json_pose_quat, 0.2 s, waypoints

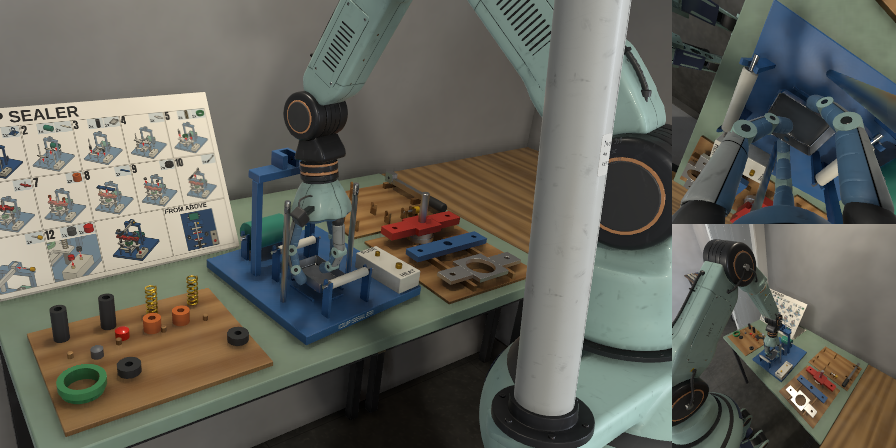R 383 98 66, -19 -1 -98, 98 7 -19, 39, tips 0 3 138, 35 19 153, -35 20 153. Base. Camera -325 650 571, 71 -57 -43, -60 -80 7
{"arm": {"position": [0.383, 0.098, 0.066], "rotation": [0.065, -0.677, -0.730, 0.071], "gripper": 0.039, "thumb": [0.000, 0.003, 0.138], "index": [0.035, 0.019, 0.153], "middle": [-0.035, 0.020, 0.153]}, "base": [0.000, 0.000, 0.000]}

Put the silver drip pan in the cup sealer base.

{"arm": {"position": [0.384, 0.099, 0.061], "rotation": [0.065, -0.677, -0.730, 0.070], "gripper": 0.024, "index": [0.025, 0.017, 0.152], "middle": [-0.026, 0.018, 0.153]}}
